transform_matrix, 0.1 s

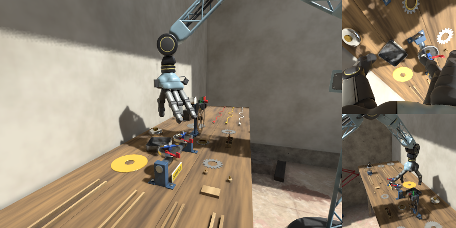R 733 -334 148, -1 1 -100, -29 96 1, 118, tips 0 -74 177, 30 124 157, 0 68 178, -30 121 160. Camera 897 352 303, -23 -95 -21, -97 24 -3
matrix: -0.958 -0.287 -0.010 0.733 -0.287 0.958 0.011 -0.334 0.007 0.013 -1.000 0.148; gripper: 0.118; thumb: 0.000 -0.074 0.177; index: 0.030 0.124 0.157; middle: 0.000 0.068 0.178; ring: -0.030 0.121 0.160

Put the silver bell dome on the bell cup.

matrix: -0.999 0.040 -0.006 0.745 0.040 0.999 0.001 -0.394 0.006 0.001 -1.000 0.146; gripper: 0.103; thumb: 0.000 -0.067 0.176; middle: 0.000 0.057 0.178; ring: -0.030 0.125 0.156
